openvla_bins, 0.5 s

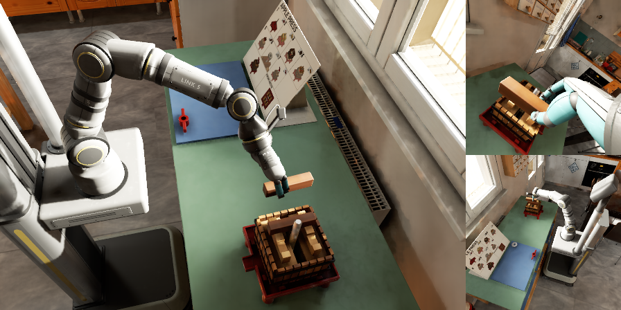R 109 71 852, 23 57 79, 32 73 -61, 19, tips 13 23 104, 17 54 106, 3 54 105. Base. Camera 987, 1 -63 -78

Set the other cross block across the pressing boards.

134 164 99 128 135 134 13 128 128 128 128 128 128 128 128 128 128 128 128
